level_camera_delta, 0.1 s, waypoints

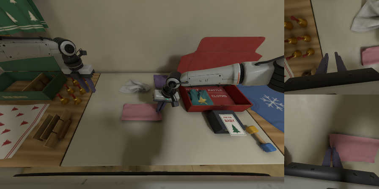R 106 533 319, -14 99 1, -99 -14 1, 7. L -315 427 395, -1 100 1, 100 1 -1, 28. Base. Head 0 50. Camera 551, 0 76 64, 100 0 0

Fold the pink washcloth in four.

R496502500499499500499 L501501501500500500500 E500500
